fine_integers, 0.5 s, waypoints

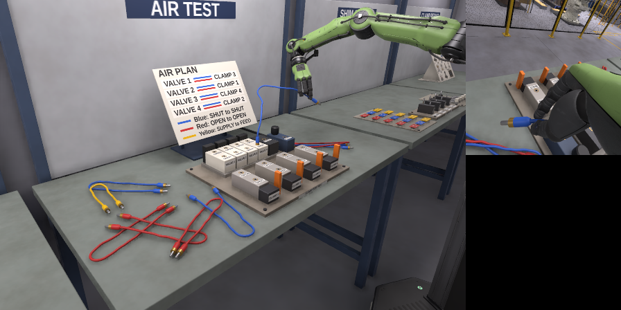R 372 -547 1070, -19 16 -97, 40 91 7, 0, tips 17 37 125, 21 56 126, 6 33 91, -11 41 107. Base. Camera 1030 623 1361, -25 -88 -39, -96 27 0
37156,-54698,106981,-5811,-28544,-1759,0,1747,3670,12522,2096,5554,12617,570,3293,9055,-1054,4060,10721,0,0,0

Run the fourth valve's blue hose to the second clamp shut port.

38750,-52857,107822,-5326,-29528,-2511,0,1684,4070,12422,2091,5419,12582,574,3340,9146,-949,3698,10381,5,0,4
